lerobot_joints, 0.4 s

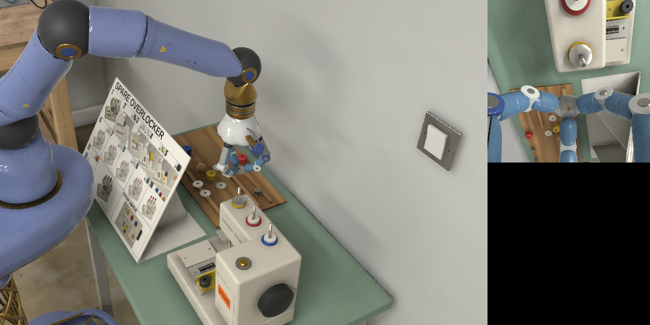R joints 82 36 53 96 -31 64 -150, 400 -331 270, 1 0 -100, -64 77 0, 21, tips 0 -20 133, 15 8 133, -16 9 133. Torso joints 572. Base. Camera -288 -1024 1037, 57 56 -61, 72 -69 4
{"j1.pos": 82.0, "j2.pos": 35.5, "j3.pos": 53.0, "j4.pos": 96.0, "j5.pos": -30.8, "j6.pos": 63.9, "j7.pos": -150.2, "grip.pos": 15, "thumb_x.pos": 0.0, "thumb_y.pos": -20.2, "thumb_z.pos": 132.9, "index_x.pos": 14.8, "index_y.pos": 8.5, "index_z.pos": 133.0, "middle_x.pos": -16.1, "middle_y.pos": 8.5, "middle_z.pos": 133.1, "t1.pos": 571.7, "forward.pos": 0.0, "left.pos": 0.0, "turn_left.pos": 0.0}

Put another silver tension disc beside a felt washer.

{"j1.pos": 84.6, "j2.pos": 39.1, "j3.pos": 48.1, "j4.pos": 85.4, "j5.pos": -30.1, "j6.pos": 69.1, "j7.pos": -150.9, "grip.pos": 4, "thumb_x.pos": 0.0, "thumb_y.pos": -14.7, "thumb_z.pos": 129.7, "index_x.pos": 7.1, "index_y.pos": 3.6, "index_z.pos": 127.4, "middle_x.pos": -7.8, "middle_y.pos": 4.3, "middle_z.pos": 127.5, "t1.pos": 571.7, "forward.pos": 0.0, "left.pos": 0.0, "turn_left.pos": 0.0}
